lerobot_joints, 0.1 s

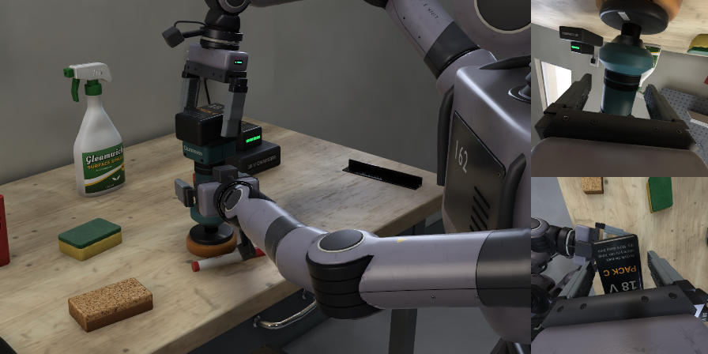R joints -36 137 38 88 -50 73 -20, 495 -307 233, 16 14 -98, 70 -71 1, 94. L joints 74 -18 -93 53 -142 3 -140, 497 -314 118, 34 -92 -18, 94 35 1, 94. Torso joints 355. Camera 430 874 616, -2 -93 -38, -100 2 0
{"right_j1.pos": -35.5, "right_j2.pos": 136.9, "right_j3.pos": 38.3, "right_j4.pos": 87.8, "right_j5.pos": -49.5, "right_j6.pos": 72.8, "right_j7.pos": -20.0, "right_grip.pos": 100, "left_j1.pos": 74.4, "left_j2.pos": -17.5, "left_j3.pos": -93.5, "left_j4.pos": 52.8, "left_j5.pos": -142.4, "left_j6.pos": 3.0, "left_j7.pos": -140.5, "left_grip.pos": 100, "t1.pos": 355.1}

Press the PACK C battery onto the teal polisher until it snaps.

{"right_j1.pos": -35.4, "right_j2.pos": 137.0, "right_j3.pos": 38.4, "right_j4.pos": 87.6, "right_j5.pos": -49.4, "right_j6.pos": 73.1, "right_j7.pos": -20.1, "right_grip.pos": 100, "left_j1.pos": 74.2, "left_j2.pos": -17.0, "left_j3.pos": -93.0, "left_j4.pos": 53.6, "left_j5.pos": -142.7, "left_j6.pos": 3.5, "left_j7.pos": -140.7, "left_grip.pos": 100, "t1.pos": 355.1}
